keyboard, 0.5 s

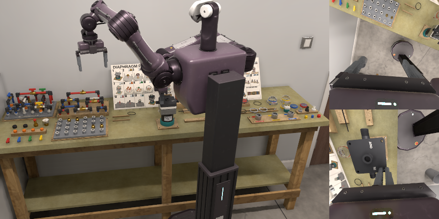R -13 881 1682, -1 100 1, 17 1 -99, 6. L -334 567 1439, 0 100 0, 91 0 41, 110. Base. Camera 1064, 0 49 87, 100 0 0

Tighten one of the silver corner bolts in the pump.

R> z11
